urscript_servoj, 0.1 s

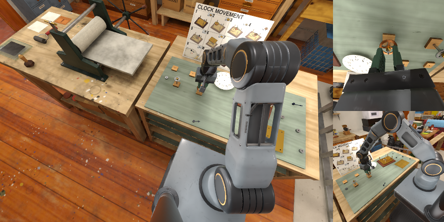R joints -24 42 96 0 43 8, 508 197 86, 0 0 -100, -27 96 0, 22. Torso joints 522. Base. Camera -3 191 729, 40 17 -90, 39 -92 0
servoj([-0.4150, 0.7265, 1.6690, -0.0034, 0.7470, 0.1426])
rq_move(197)
set_torso([0.522])
set_base([0.000, 0.000, 0.0000])

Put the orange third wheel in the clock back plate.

servoj([-0.4153, 0.7438, 1.6668, -0.0032, 0.7310, 0.1429])
set_base([0.000, 0.000, -0.0004])
